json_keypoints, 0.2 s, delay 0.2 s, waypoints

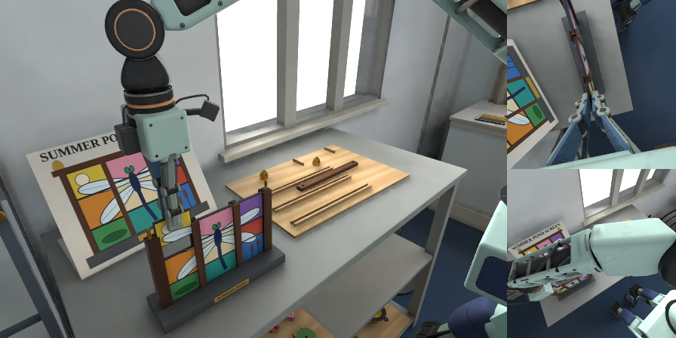R 480 375 203, 0 0 -100, -99 16 0, 5. Base. Camera 83 585 504, 62 -63 -46, -72 -69 -3
{"arm": {"points": [480.0, 375.3, 323.1, 492.2, 372.8, 203.2, 467.9, 376.6, 203.1]}, "base": [0.0, 0.0, 0.000]}

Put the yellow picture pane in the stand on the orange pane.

{"arm": {"points": [478.6, 375.1, 294.3, 488.8, 373.2, 174.4, 469.0, 376.4, 174.3]}, "base": [-0.4, 0.1, 0.000]}
